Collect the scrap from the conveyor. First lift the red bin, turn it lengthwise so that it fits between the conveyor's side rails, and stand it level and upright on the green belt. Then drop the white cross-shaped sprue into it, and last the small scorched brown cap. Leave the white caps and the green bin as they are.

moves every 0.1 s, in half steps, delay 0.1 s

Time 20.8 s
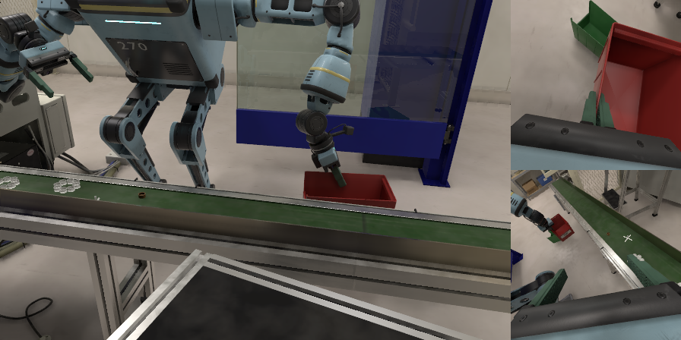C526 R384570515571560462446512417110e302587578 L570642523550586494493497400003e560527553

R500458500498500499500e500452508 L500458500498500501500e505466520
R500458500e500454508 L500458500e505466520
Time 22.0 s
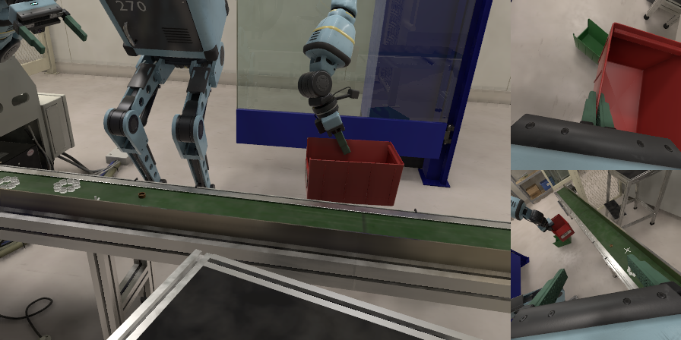C526 R384544515571560462446512417110e302556583 L570615522549587494493497400003e562507566

R500462500e502454507 L499460498e500472515
R500462500e500454506 L499460498e501472513
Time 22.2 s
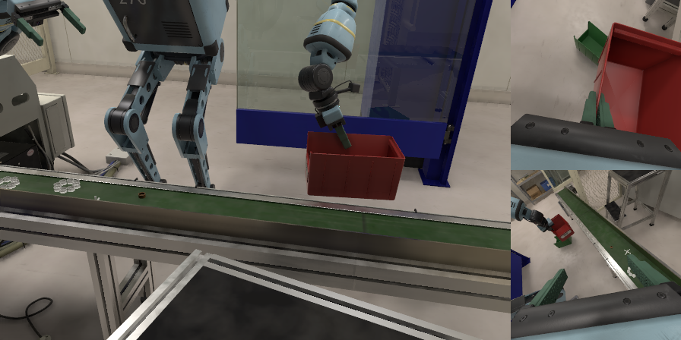C526 R384539515571560462446511417110e302551584 L570611522549587494494497400003e563503568

R498464499e500456506 L498460499e501472513
R498464499e501456504 L498460499e501470511
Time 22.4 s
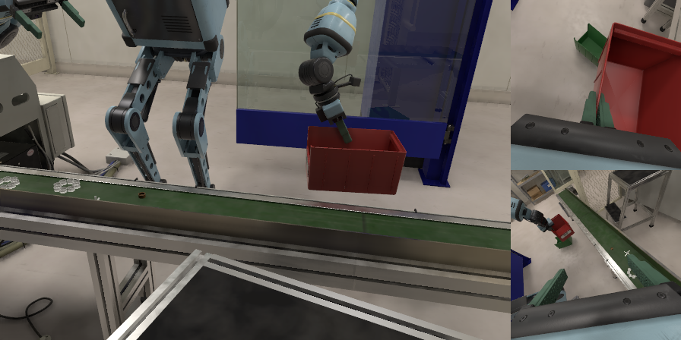C526 R384535515571560462446511417110e302546585 L570607522549587494494497400003e563501569

R500462500e501456502 L500460500e501468511
R500462500e501456502 L500460500e501470511
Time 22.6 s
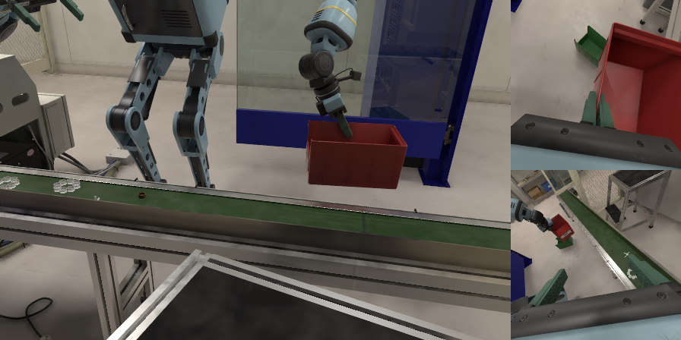C526 R384531515571560462446511417110e302541585 L569603522550587494493497400003e563497571

R500464500e501456502 L500462500e499470510
R500466500502500501500e499456504 L500462500e499472510
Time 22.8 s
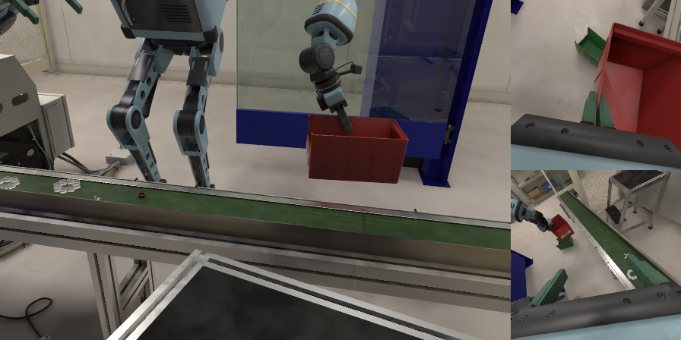C526 R384527515571560462446511417110e303537586 L570599522549587494494497400003e563494572

R500470500e500458506 L500468500e498480514
R500478500e500466508 L499476502e499488512
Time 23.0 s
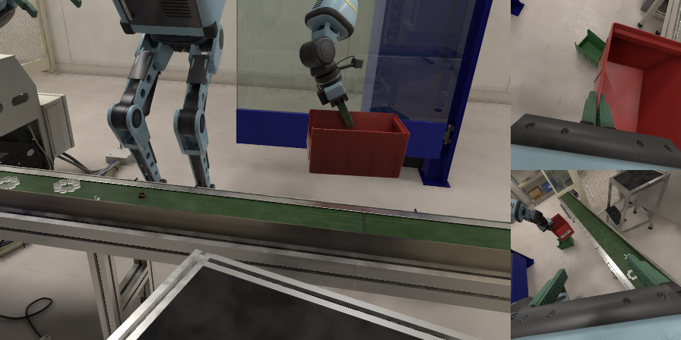C526 R384524515571560462446512417110e302532586 L570595522550587494494497400003e563491573

R500488500e498480506 L500486500500500500500e498496508
Le499500502
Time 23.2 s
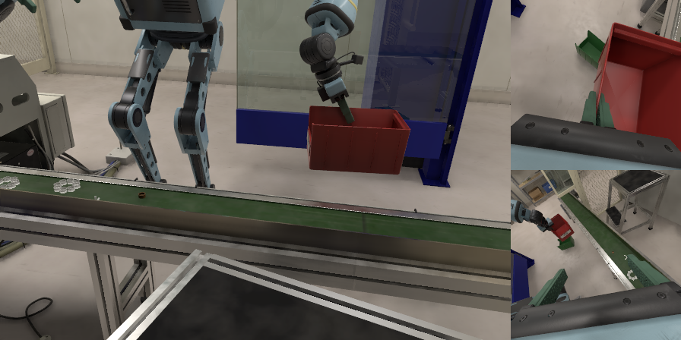C526 R384522515571560462446512417110e302528587 L570593523550587494494497400003e563490575

hold
R499498502
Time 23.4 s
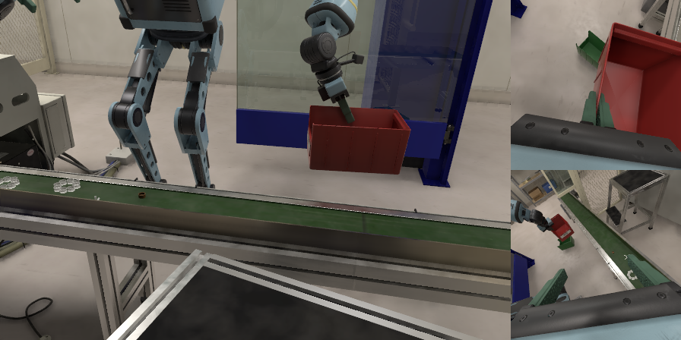C526 R384522515571560463446512417110e302527587 L570593523549587495494498400003e562491575

hold
hold
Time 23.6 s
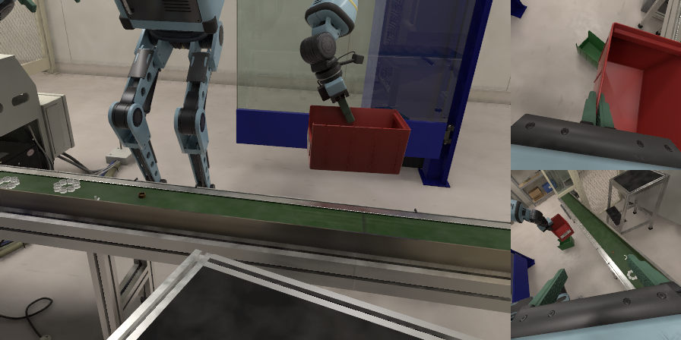C526 R384522515571560462446512417110e302527587 L570593523549587495494498400003e563490575

L490496491
L476498481498502499500
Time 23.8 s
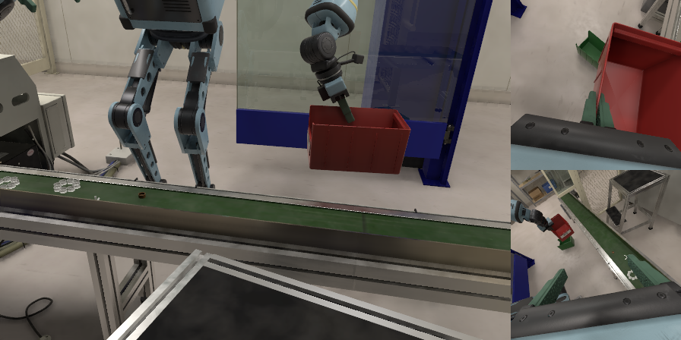C526 R384522515571560462446512417110e302527587 L570593523550587495494498400003e563490575

L456498465496504499500
L438498452496506499500
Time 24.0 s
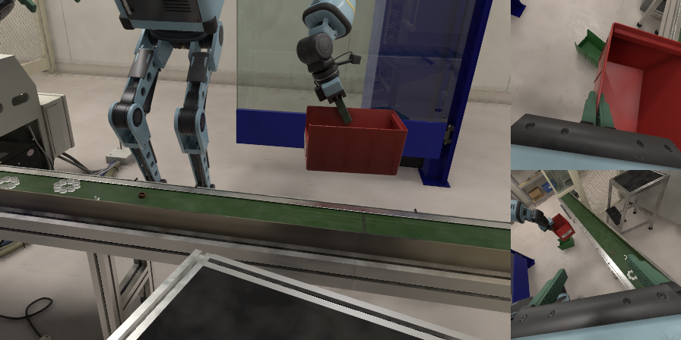C526 R384522515571560462446512417110e302527587 L566593520550587494493498400003e562493576

L425498440498506499500
L416500434498506501500
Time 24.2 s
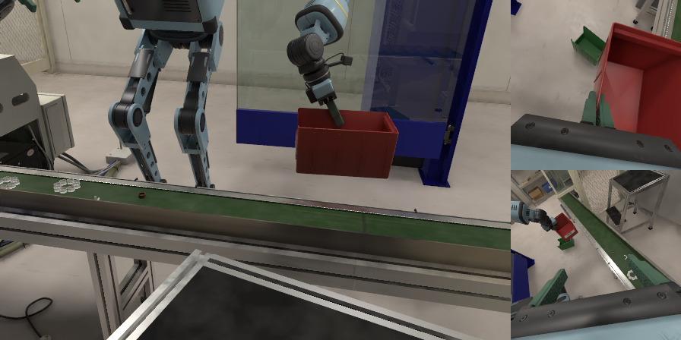C526 R384522515571560462446512417110e302527587 L559593515550586493491497400003e560500576

L413500431496506501500
L413500431496506501500
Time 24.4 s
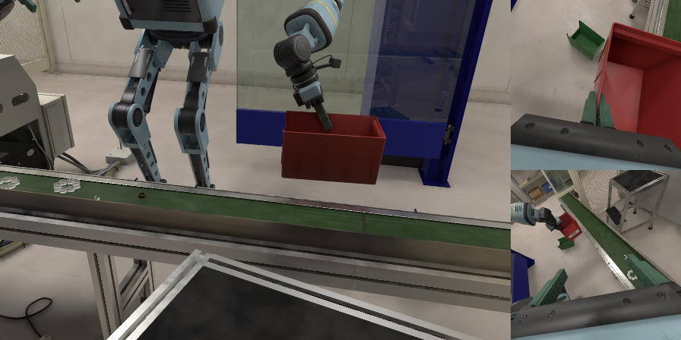C526 R384522515571560462446512417110e302527587 L550593507550587492489497401003e556509574

L413498431496506501500
L413498433496506499500
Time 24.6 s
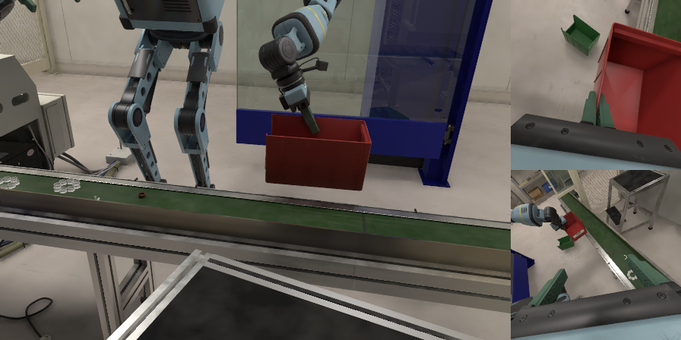C526 R384522515571560462446512417110e302527587 L541594500549586491487497401003e550517570

L412500435496508499500e444536441
L413500433496508501500e449514428
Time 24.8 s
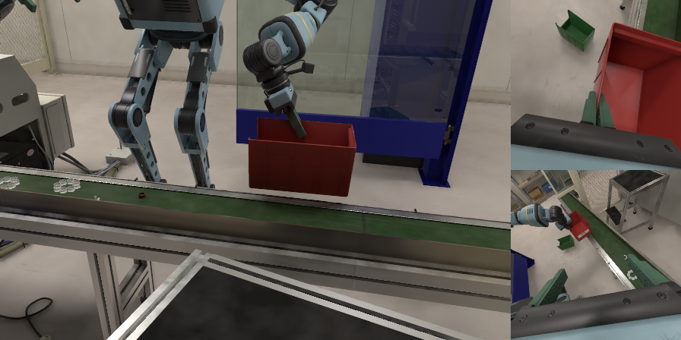C526 R384522515571560462446512417110e302527587 L532594493550586489485496401003e543523564

L421502427496506501500e449498420
L427506424496506501500e446492417
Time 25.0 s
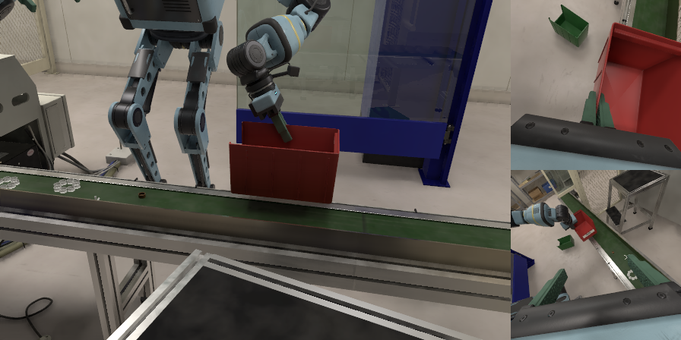C526 R384522515571560462446512417110e302527587 L523594486549586487483496402003e537525557

L447508429e449492430
L468510442e455494446
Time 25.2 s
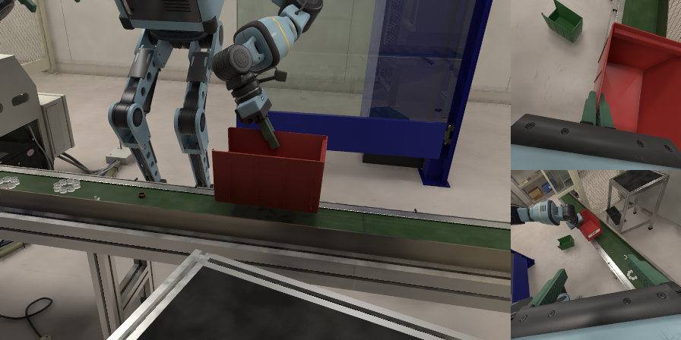C526 R384522515571560462446512417110e302527587 L516595477549586486481495402003e531524547

L484508460e472492465
L492504477e487492480
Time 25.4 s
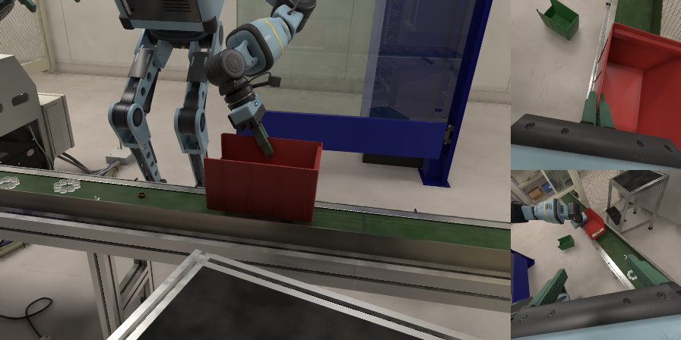C526 R384521515571560462446512417110e302527587 L513597472549586486481495402003e526524541

L497500489
hold
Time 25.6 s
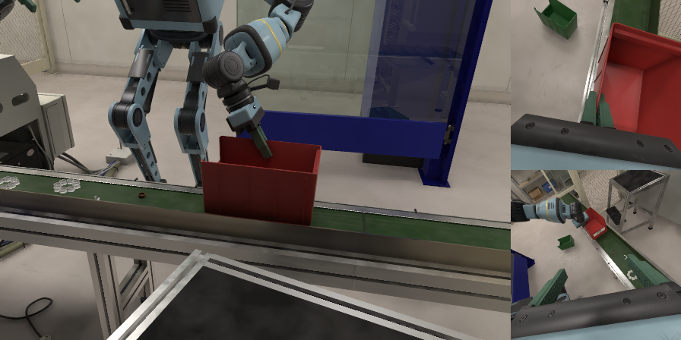C526 R384522515571560462446512417110e302527587 L513597470549586486481495402003e524523539

L501498498
hold
hold
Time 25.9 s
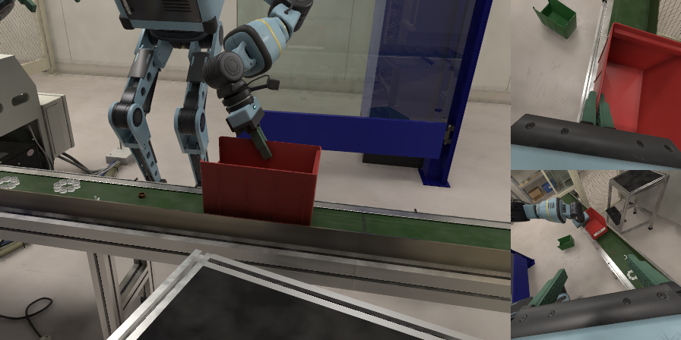C526 R384522515571560462446512417110e302527587 L513597469549586486481494402003e523523539

hold
L498502493
L496506484500500500500
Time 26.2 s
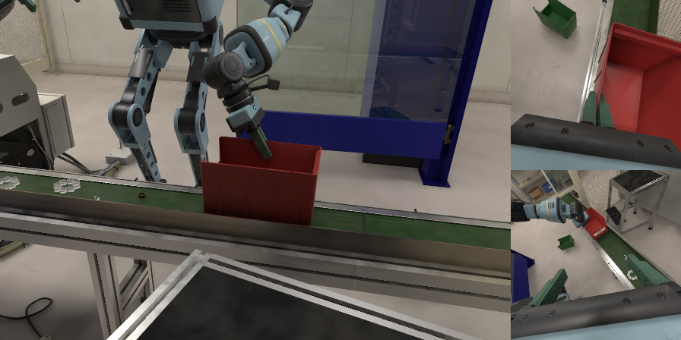C526 R384522515571560462446512417110e302527587 L513597469549586486481494402003e523523539

L493508479
L495510480e481496480
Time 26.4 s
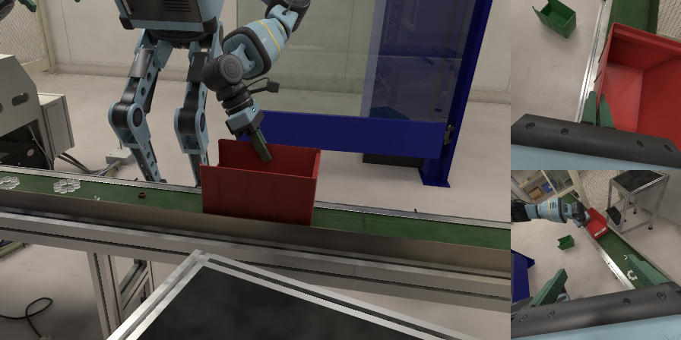C526 R384522515571560462446512417110e302527587 L512599467549586487481495402003e521523537

L496512484e484494483
L499512489e489498489
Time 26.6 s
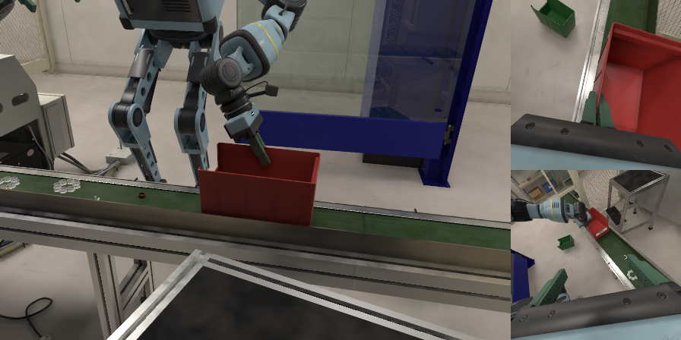C526 R384522515571560462446512417110e302527587 L512600465549586486481495402003e519523535

L497514495e489502493
L499514496e493504496
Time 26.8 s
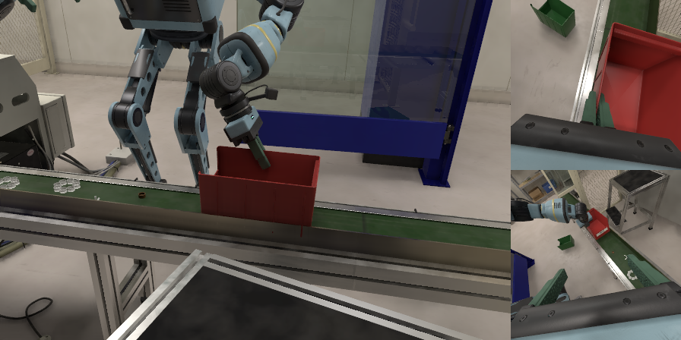C526 R384522515571560462446512417110e302527587 L512602465549586487482496402003e517523534

L499514498499502502500
L497514497502502501500
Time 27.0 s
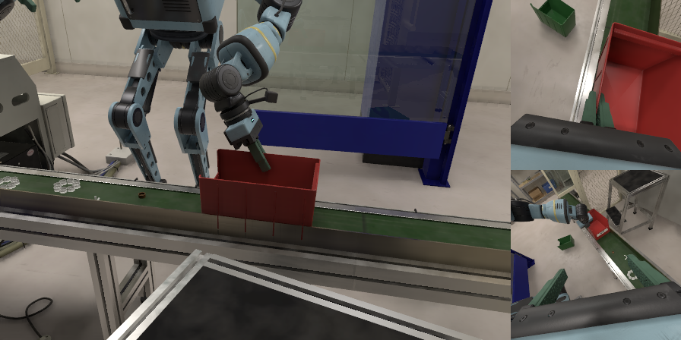C526 R384522515571560462446512417110e302527587 L512604465549586487482496402003e516523534

L497510497
L499510498
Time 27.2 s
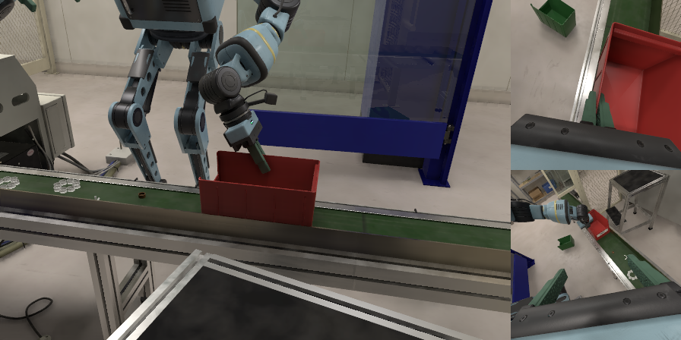C526 R384521515571560462446512417110e302527587 L512604465550586488482496402003e515523533

hold
hold
L499512498504502501539
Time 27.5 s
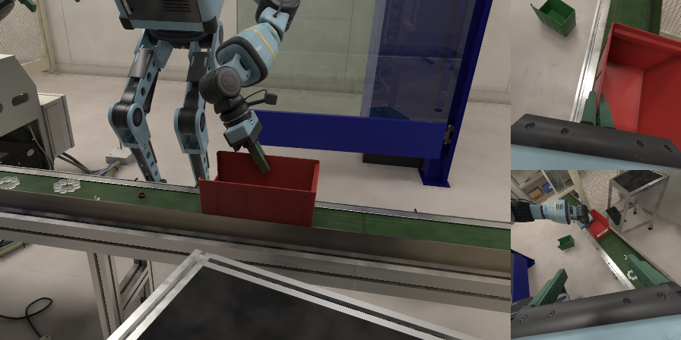C526 R384521515571560462446512417110e302527587 L512604465550586488482496402003e515523533

hold
hold
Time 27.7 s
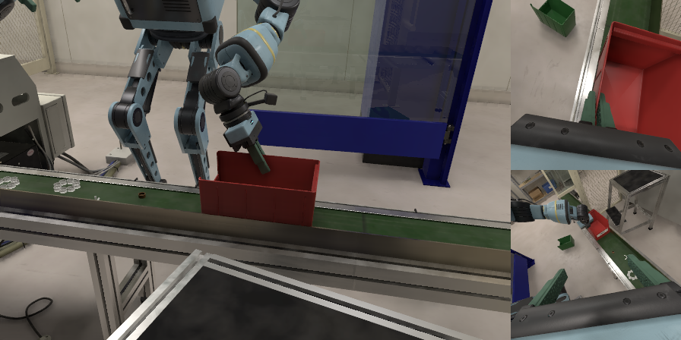C526 R384521515571560462446512417110e302527587 L511605464549586488481497402012e515523533

hold
hold
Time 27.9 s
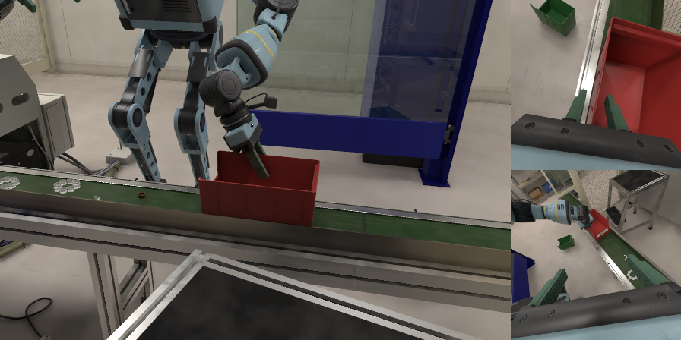C526 R384522515571560462446512417110e302527587 L512606464549586489481498402041e514524533

hold
L499494502
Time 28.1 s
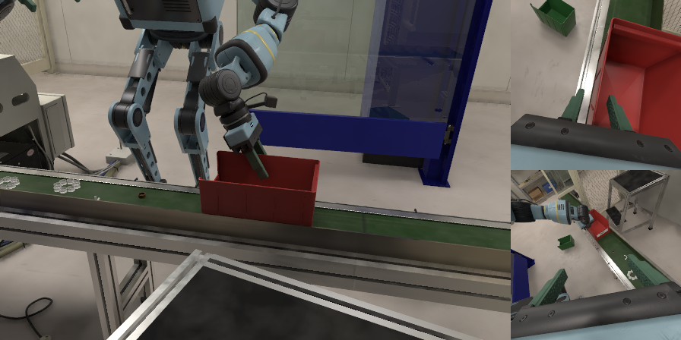C526 R384521515571560462446512417110e302527587 L512605464549586489481498402042e514524533

L498482501500502500500
L494460500498504499500
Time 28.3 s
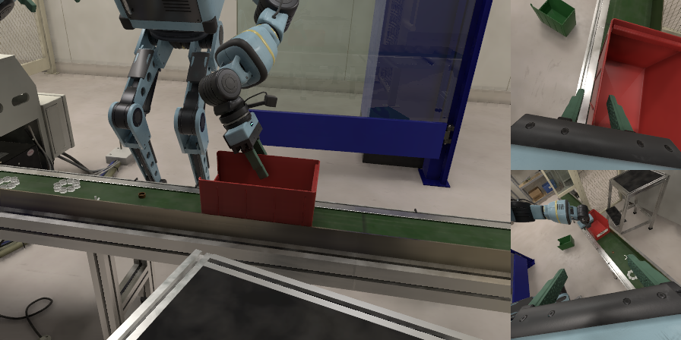C526 R384521515571560462446512417110e302527587 L511604465549586489481498402042e514524533

L491434502498506499500
L481424503498510499500
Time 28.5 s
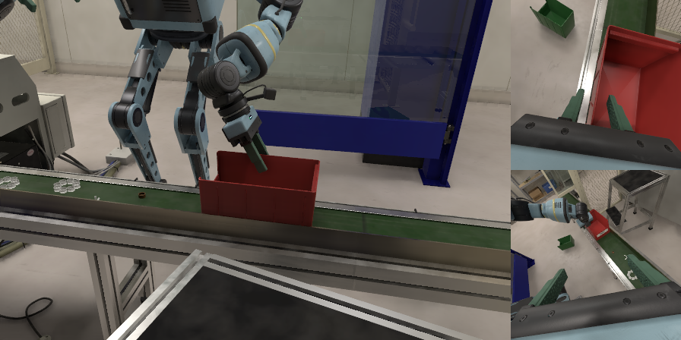C526 R384521515571560462446512417110e302527587 L510599465549586487479497402042e517522533

L466428501498514499500
L452446499499522498500
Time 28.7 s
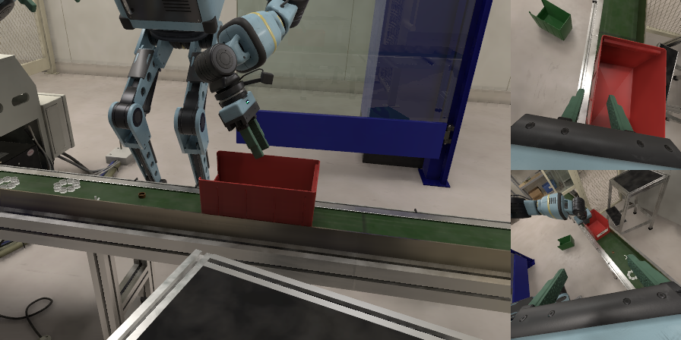C526 R384521515571560462446512417110e302527587 L508591465548586484475496403042e521520534

L442470499497530497500
L434488499497534497500
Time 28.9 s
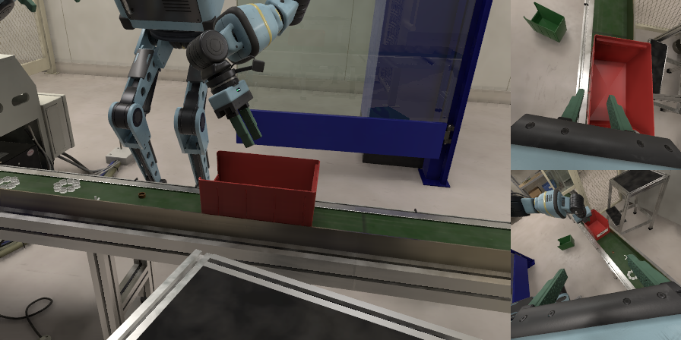C526 R384521515571560462446512417110e302527587 L502586465548585479466496406042e523518534

L430496498499536498500
L426500497498536499500
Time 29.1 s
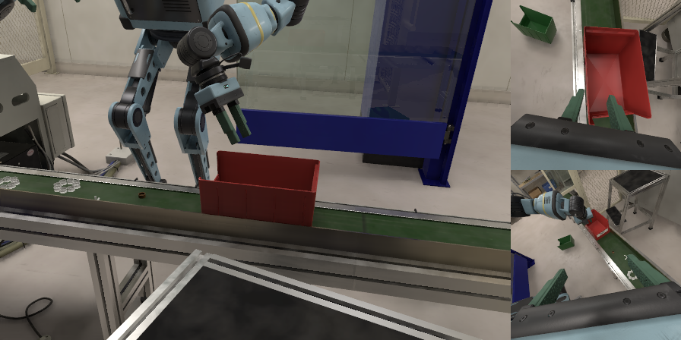C526 R384521515571560462446512417110e302527587 L495585465545585472454495411042e522518533

L428502497498536499500
L428502497499536498500
